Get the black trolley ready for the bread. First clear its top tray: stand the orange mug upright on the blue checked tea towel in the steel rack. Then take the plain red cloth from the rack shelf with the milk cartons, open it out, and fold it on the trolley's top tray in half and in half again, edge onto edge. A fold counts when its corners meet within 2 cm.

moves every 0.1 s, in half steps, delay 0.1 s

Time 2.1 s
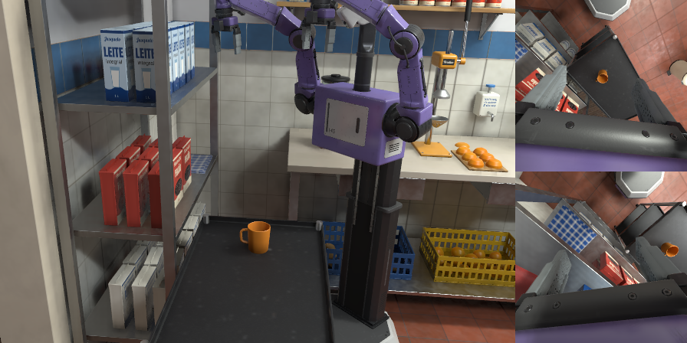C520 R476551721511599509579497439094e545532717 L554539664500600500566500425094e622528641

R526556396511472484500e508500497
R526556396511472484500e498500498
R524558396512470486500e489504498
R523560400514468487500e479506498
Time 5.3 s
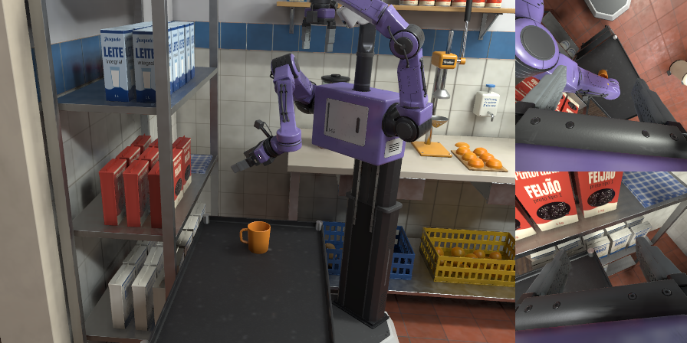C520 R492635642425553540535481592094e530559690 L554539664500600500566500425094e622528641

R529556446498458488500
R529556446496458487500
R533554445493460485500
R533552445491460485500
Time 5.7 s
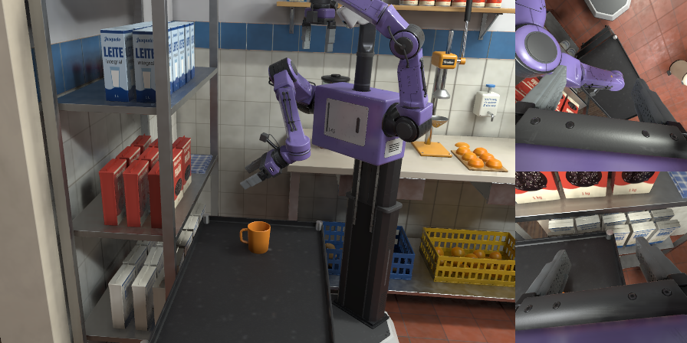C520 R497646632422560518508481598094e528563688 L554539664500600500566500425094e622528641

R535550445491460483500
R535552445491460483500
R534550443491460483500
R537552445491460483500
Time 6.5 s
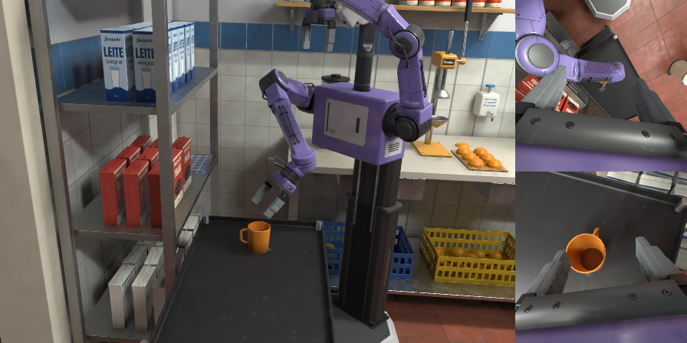C520 R511665611438574475457495590094e520573688 L554539664500600500566500425094e622528641

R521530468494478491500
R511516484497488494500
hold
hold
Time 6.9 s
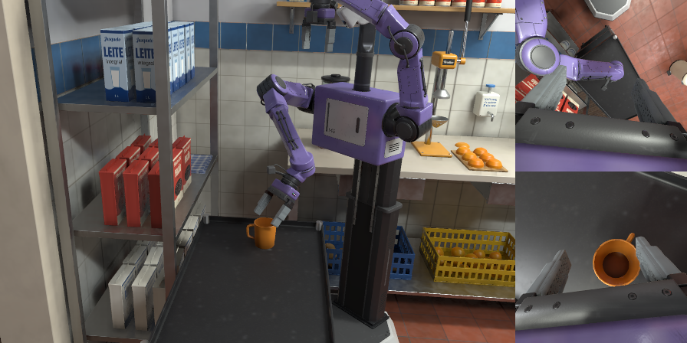C520 R514670606446577465446500584094e518578687 L554539664500600500566500425094e622528641

hold
R499504516
R497512531
R495528540
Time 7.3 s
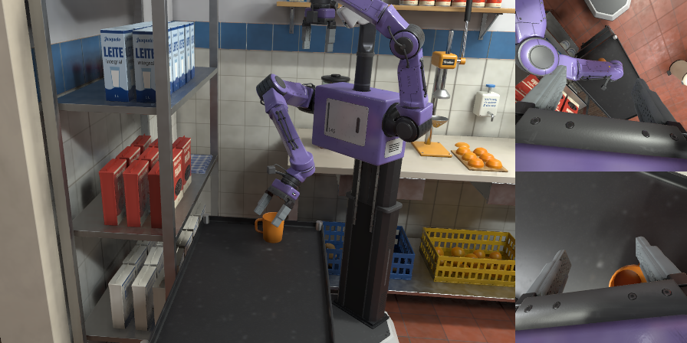C520 R515671607446577465445500584094e518578688 L554539664500600500566500425094e622528641

R496546535
R496560523
R497566509
R498562500
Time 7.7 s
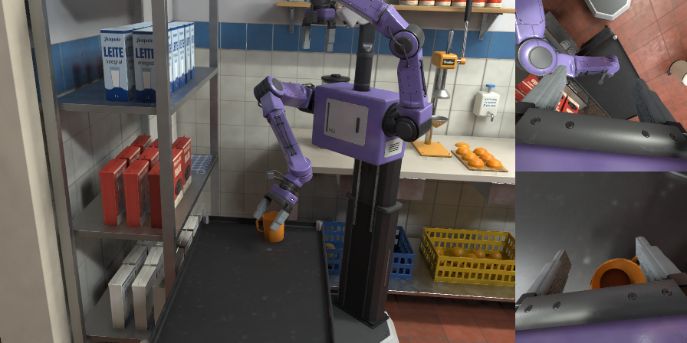C520 R514679613446577465445500584094e515580689 L554539665500600500566500425094e622528641

R497552496
R504540499
hold
hold
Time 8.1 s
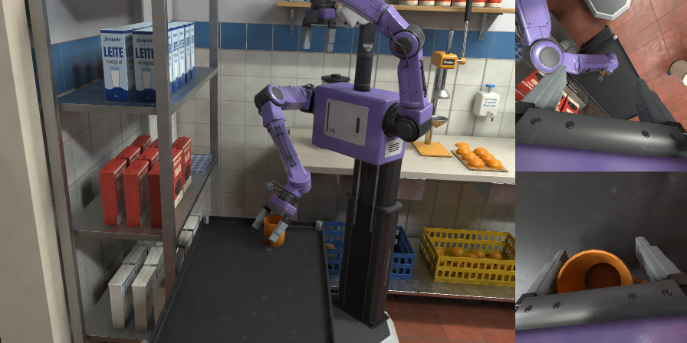C520 R513688613446577465445500584094e516587686 L554539664500600500566500425094e622528641

R500500500498500500497
hold
R500500500500500500497
hold
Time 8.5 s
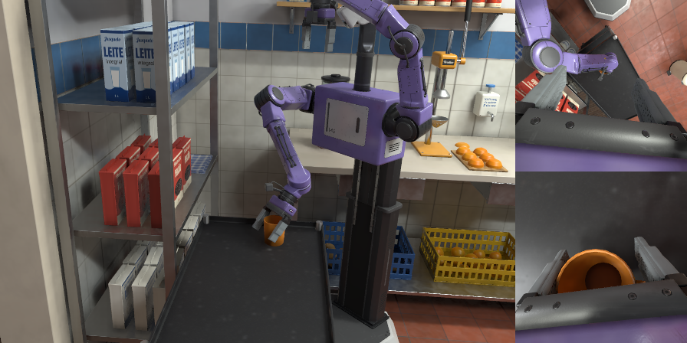C520 R513688613446576465445500584088e516588686 L554539665500600500566500425094e622528641

R500500500500500500497
hold
R500500500500500500497
hold
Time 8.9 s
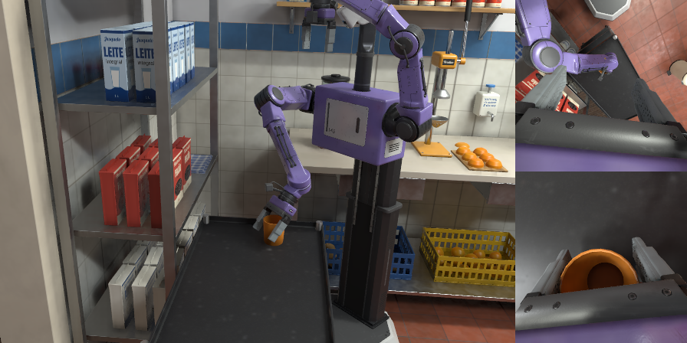C520 R513688613446577465445500584082e516588686 L554539664500600500566500425094e622528641

R500498500500500500497
hold
R500500500500500500497
hold
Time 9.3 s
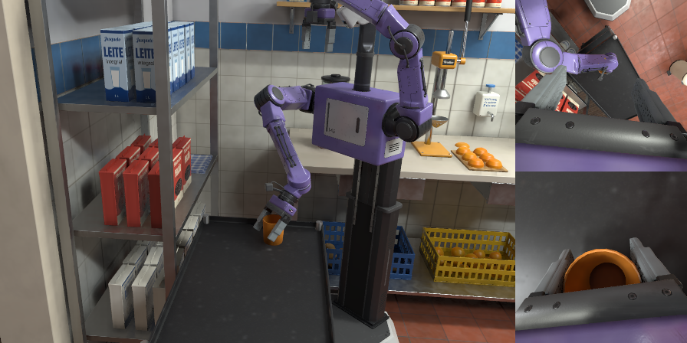C520 R513688613446577465445500584078e516587686 L554539664500600500566500425094e622528641

R500500500500500500497
hold
hold
hold
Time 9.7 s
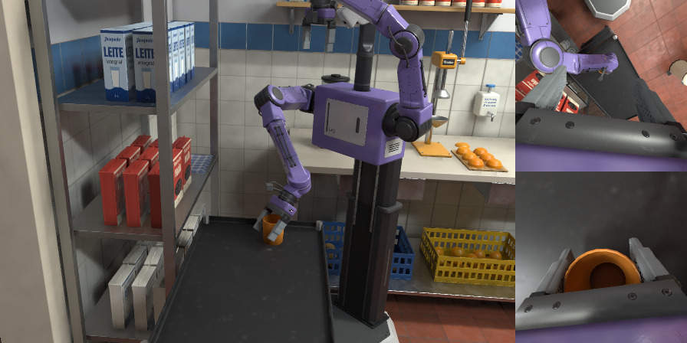C520 R513688613446577465445500584077e516587686 L554539664500600500566500425094e622528641

R495478505
R490452514e491456518
R480420526500502500500e484428533
R473404539500504500500
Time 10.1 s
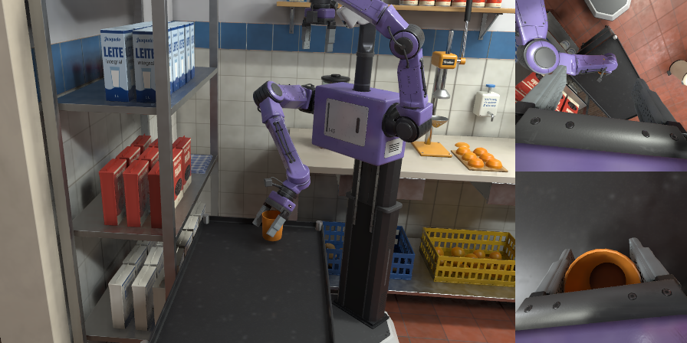C520 R512682614446577465445500584077e515584688 L554539664500600500566500425094e622528641

R460404558500512500500
R451416576500520500500
R440438594500530500500
R434454605500536500500
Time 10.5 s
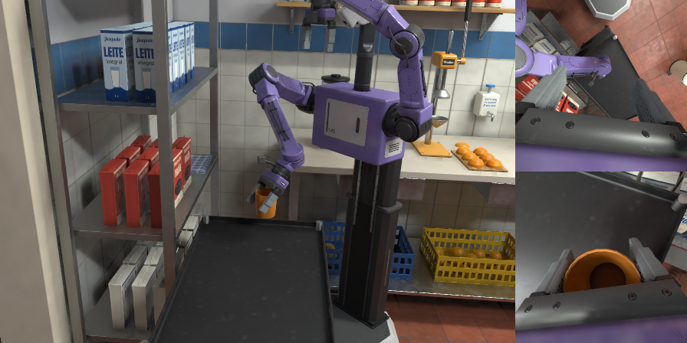C520 R505666625443576469453500588077e510570698 L554539664500600500566500425094e622528641

R433464612502540500500
R433466612502540500500e480460571
R433470614502538500500e482464572
R433472616500538500500e483468576
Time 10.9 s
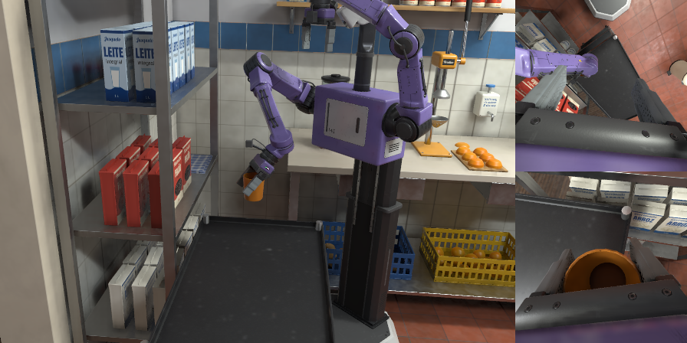C520 R492659645438577483475500597077e505561711 L554539664500600500566500425094e622528641

R434476618500536500500
R436480617502534500500
R436484617502532500500
R438486619502530502500
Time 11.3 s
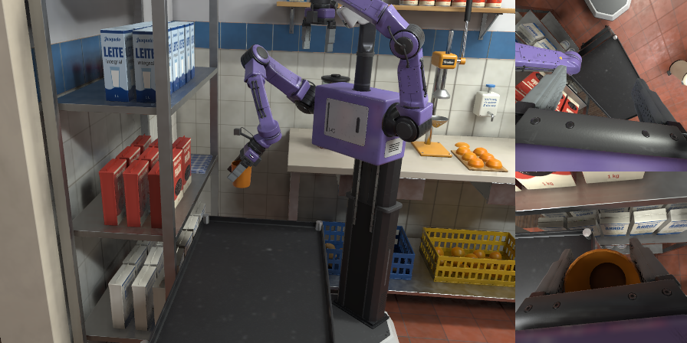C520 R480654667436577497496501600077e502556727 L554539664500600500566500425094e622528641

R440490618502526502500
R442494620502522502500e502492593
R442498618500520500500e505498597
R440502618500518500500e509502596
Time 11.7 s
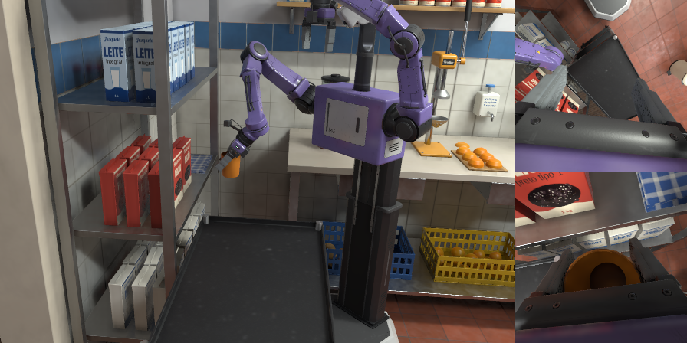C520 R469652688436577507512500599077e500554744 L554539664500600500566500425094e622528641

R435504615500516500500
R428504610502514500500
R421504604502512500500
R414506599502508502500
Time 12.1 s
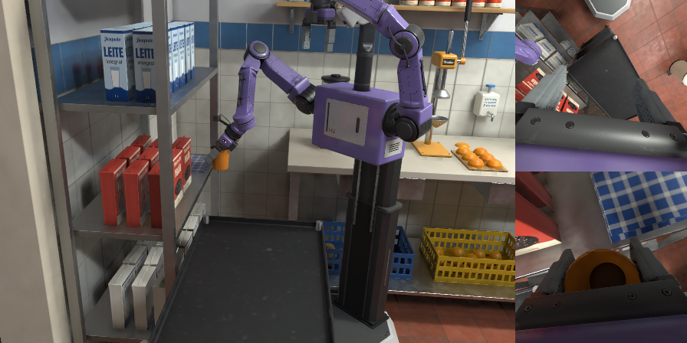C520 R457653709438577513521501598077e502556763 L554539665500600500566500425094e622528641

R407506592502506502500
R402506587e510518543
R396506580
R394506576500502502500
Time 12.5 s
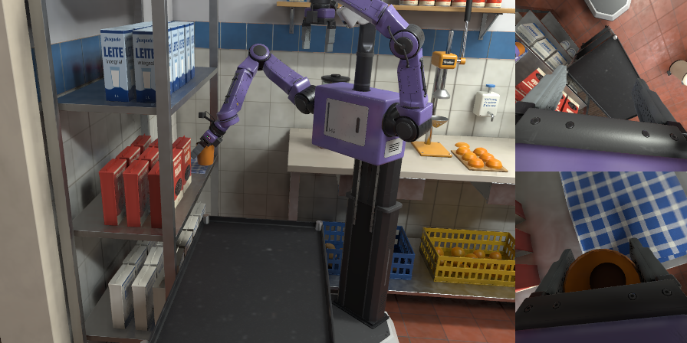C520 R440654725438577515524500597077e504560774 L554539665500600500566500425094e622528641

R397506569
R402508564
R422512553
R444520539
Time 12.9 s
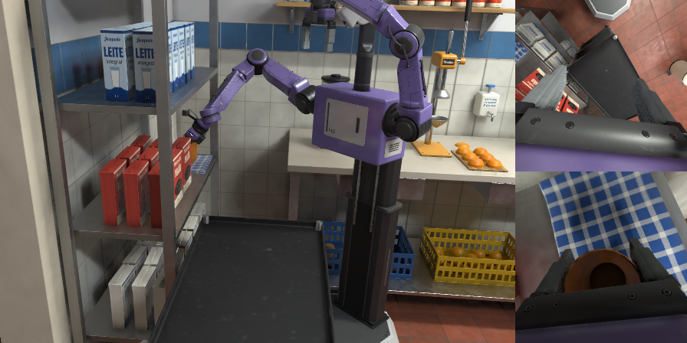C520 R421656737438577515525500597077e503565779 L554539665500600500566500425094e622528641

R469528522
R487534508500500500517
R498524502
hold
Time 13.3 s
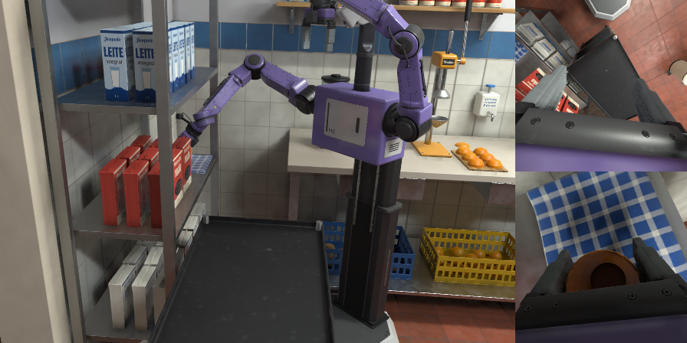C520 R416661741438577515525500597094e501570779 L554539664500600500566500425094e622528641

R500502500
hold
R500500500
hold
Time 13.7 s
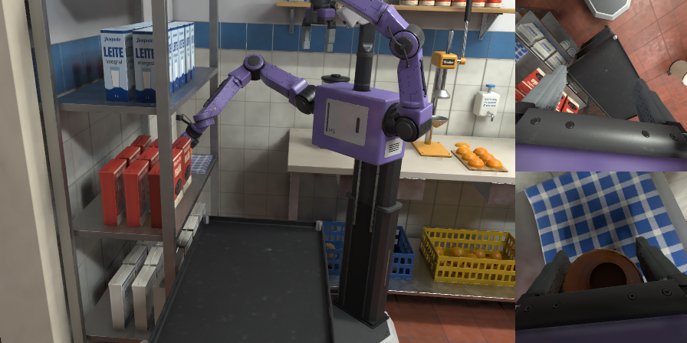C520 R416662741438577515524500597094e500571779 L554539665500600500566500425094e622528641

hold
R511478496
R525456493
R542432486e533444504
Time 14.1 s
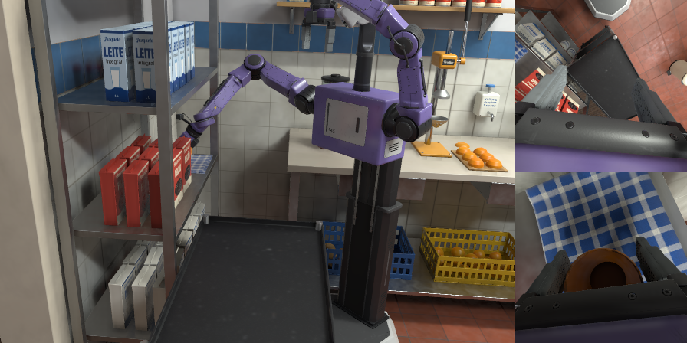C520 R417660741438577515524500597094e501571779 L554539664500600500566500425094e622528641

R555424480e542418482
R575434464502500498500e543402456
R590454447501500496500e544404437
R602474433499500492500e537426445
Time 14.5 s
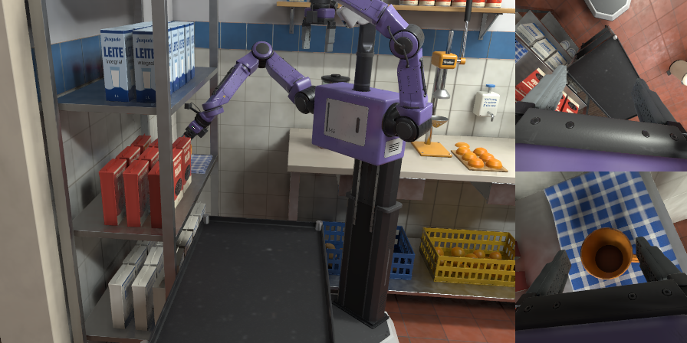C520 R428647736438577515524500597094e508557777 L554539665500600500566500425094e622528641

R605484426499500492500
R604486424498498490500
R604484422499498492500
R599480417498496490500
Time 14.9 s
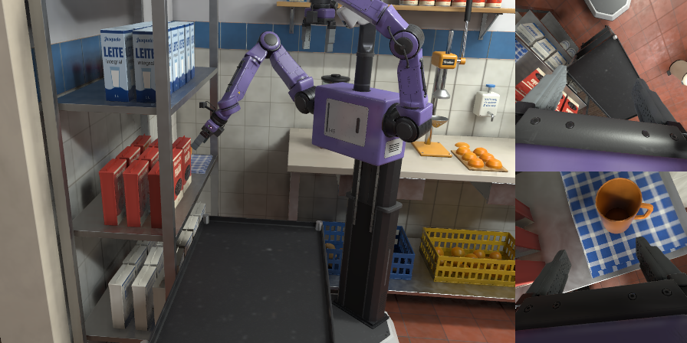C520 R447644723441580514524500597094e514546769 L554539664500600500566500425094e622528641

R596474412498496490500
R589466409498496490500
R581454410498496490489
R569434419498498490500
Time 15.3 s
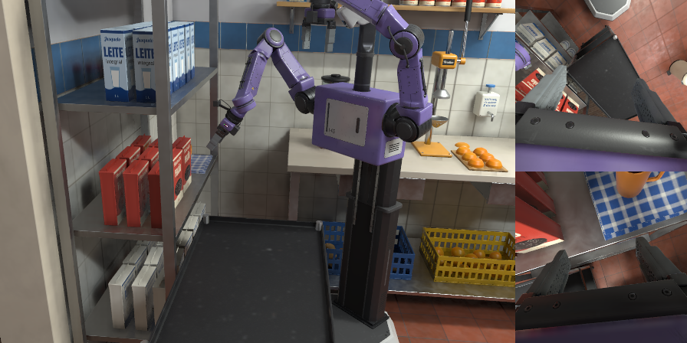C520 R464638707445583512522500598094e516542763 L554539664500600500566500425094e622528641

R557414431496500489485e516488499
R541394448496502489500e499510529
R528382464496502491488e483526544
R515376483499502492500e474538547
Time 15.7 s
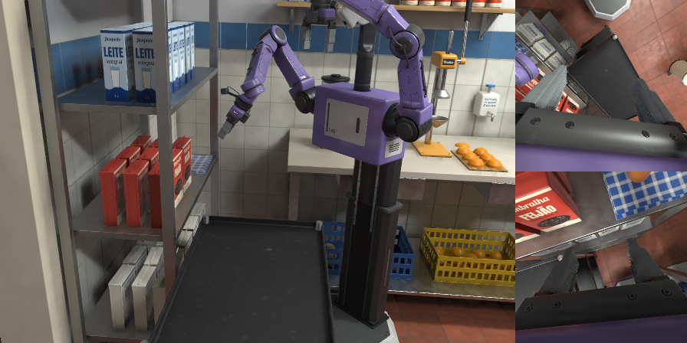C520 R474622695450586511522500598059e519540763 L554539664500600500566500425094e622528641

R506374497499502494490e475536541
R500374512500500498500e475542543
R497374527500498502492e479542542
R494378544501494506500e479548544
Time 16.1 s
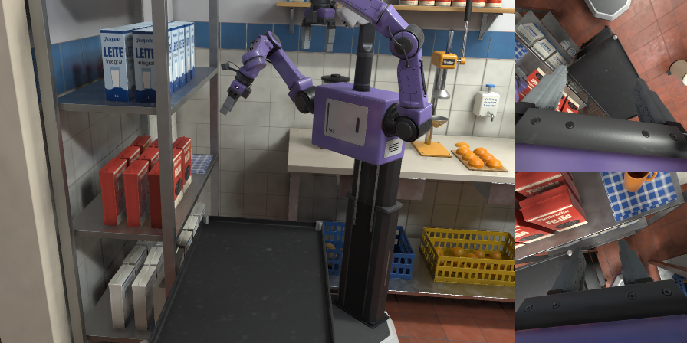C520 R475599695452587510522500598040e515546771 L554539664500600500566500425094e622528641

R490382557501492508494e481548542
R485388566502490510500e481550542
R481394573502490512495e484548537
R469400575502490514500e490542532
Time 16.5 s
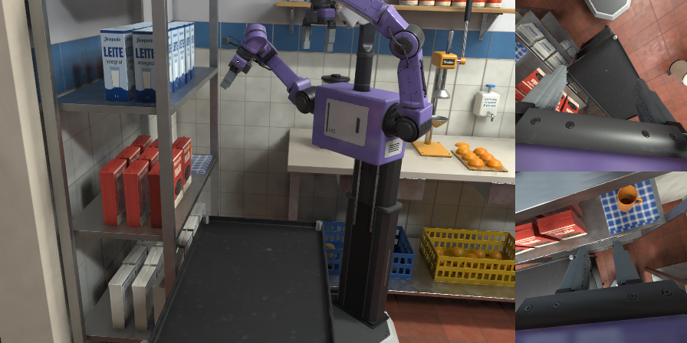C520 R473577705447585508516501599029e511555779 L554539665500600500566500425094e622528641

R453408576502490514497e492536526
R429424568504490511500e491530516
R407446559504492509500e487524504
R386472545e481520493
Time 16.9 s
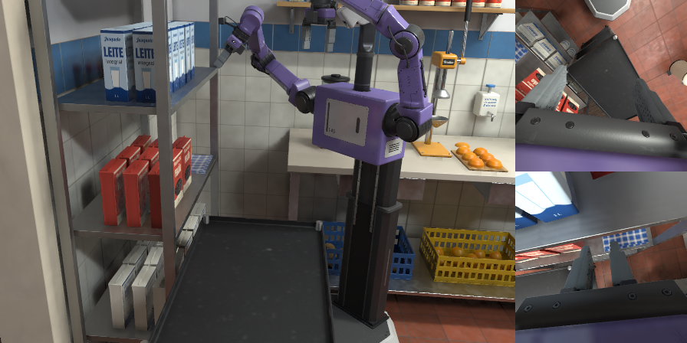C520 R463561718440580505509501600026e509563784 L554539665500600500566500425094e622528641

R374492533
R370504523
R375510518
R393510515
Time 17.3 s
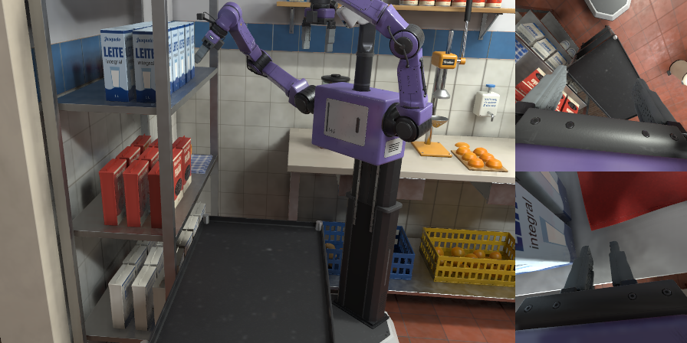C520 R441559724440580505508500600026e506565782 L554539665500600500566500425094e622528641

R417508511
R448504507
hold
hold
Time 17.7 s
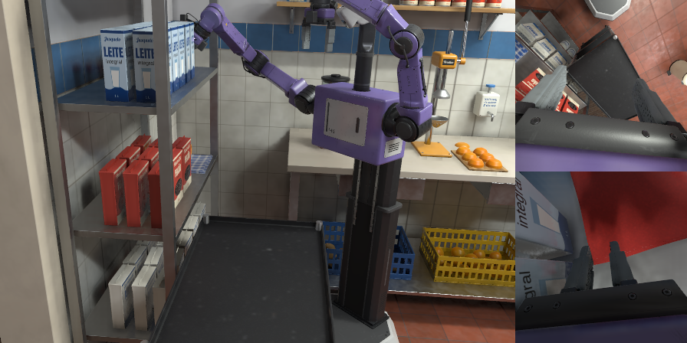C520 R427561726439579505508500600026e503565778 L554539664500600500566500425094e622528641

hold
R493512497500494502500
R487526494500490502500
R482536493500488500500
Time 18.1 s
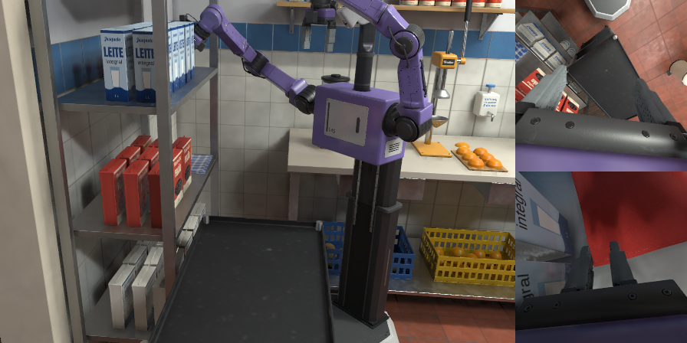C520 R426562726438579504506500600026e502566778 L554539664500600500566500425094e622528641

R484536493500488500500
R491534496
R498528498
R502518500
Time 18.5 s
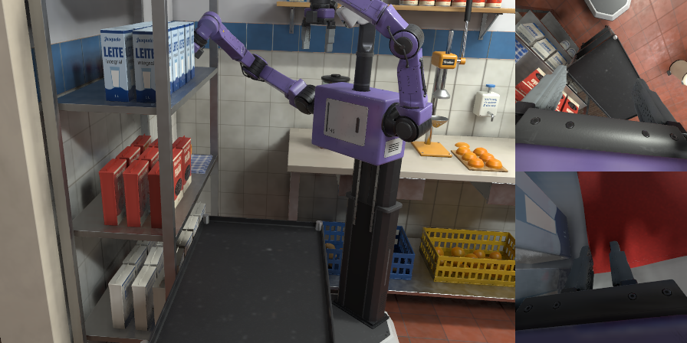C520 R423568725438579500499500600026e501570780 L554539665500600500566500425094e622528641

hold
hold
hold
hold
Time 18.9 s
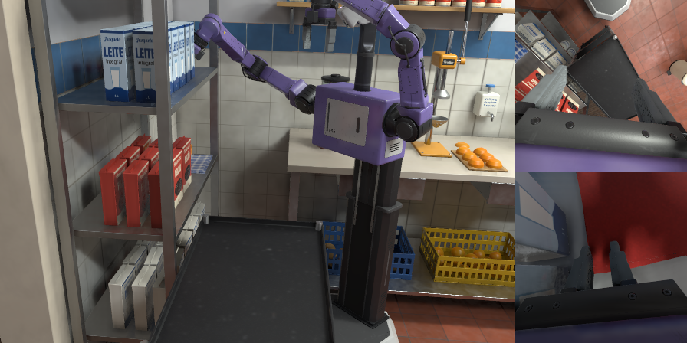C520 R424569725438578500499500600026e501572781 L554539664500600500566500425094e622528641

R498504500
R498502500500500498497
hold
R498502500500500498497
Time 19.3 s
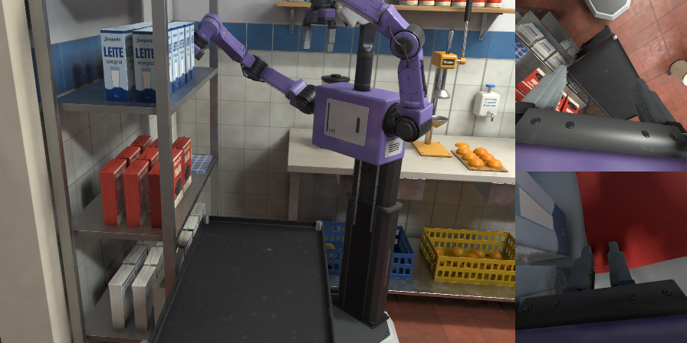C520 R424569725438579500499500600023e501572781 L554539664500600500566500425094e622528641

hold
R498502500500500500497
hold
R498502500500500500497
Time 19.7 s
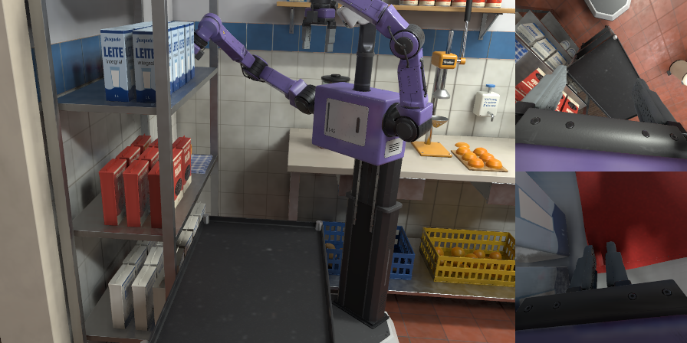C520 R424569725438579500499500600018e501571780 L554539664500600500566500425094e622528641

hold
R500502500500500500497
hold
R500502500500500500497
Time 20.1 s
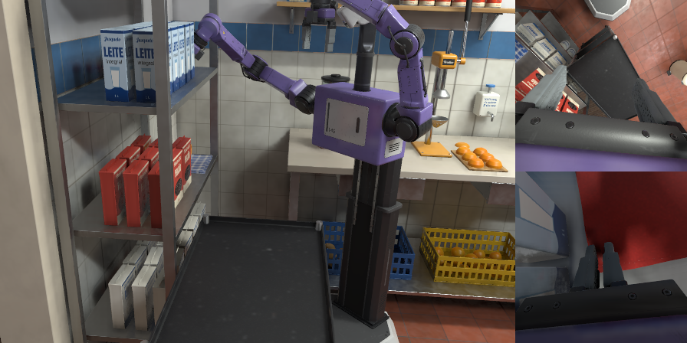C520 R424569725438578499499500600012e501572781 L554539664500600500566500425094e622528641

hold
R498502500500500498497
hold
R500502498500500498497
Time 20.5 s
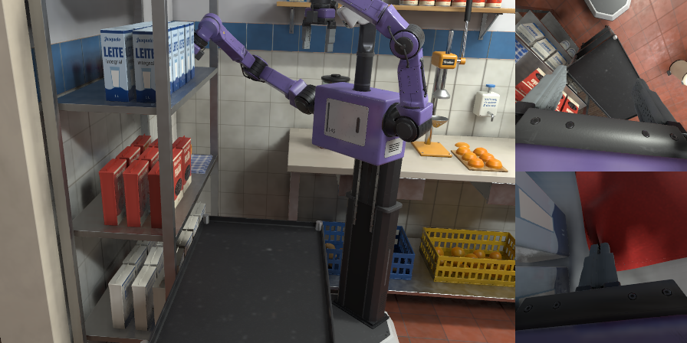C520 R424569725438579499499500600002e501572781 L554539664500600500566500425094e622528641

hold
hold
R500502500502500500507
hold
